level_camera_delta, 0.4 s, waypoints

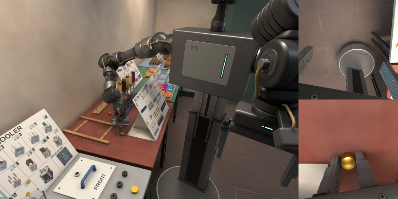R -153 733 903, 0 100 0, -100 0 5, 25. L 215 282 260, 0 100 0, -83 0 56, 110. Camera 747, 2 47 88, 100 -3 0

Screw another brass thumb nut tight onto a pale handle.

R498488502500500500475 L500500500500499500500
